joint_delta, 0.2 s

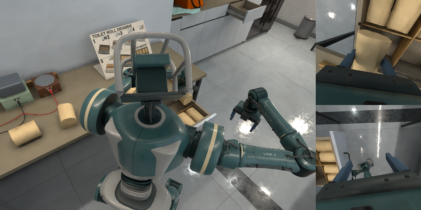R joints 93 80 -86 118 -90 93 58, 386 -367 942, 8 -3 -100, -34 -94 0, 98. L joints 79 3 -87 58 66 -77 116, 597 -13 829, 27 -1 -96, -82 52 -24, 68. Torso joints 338. Base. Camera -387 -146 1727, 66 20 -72, 35 -93 7

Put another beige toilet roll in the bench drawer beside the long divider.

L498500499499498503499499
